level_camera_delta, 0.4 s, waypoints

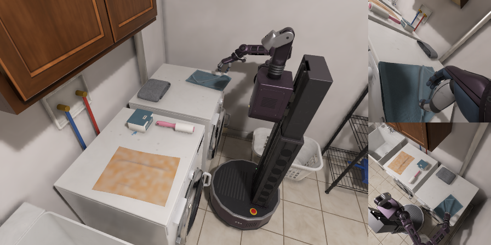R 286 741 1380, -22 97 -4, -97 -23 -12, 32, tips 13 17 104, 17 62 105, 4 62 105, -11 62 102, -23 64 92. Camera 1672, 0 67 74, 100 0 0

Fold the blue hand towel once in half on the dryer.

R393498488498554486499t500500500i500500500m500500500r500500500l500501500
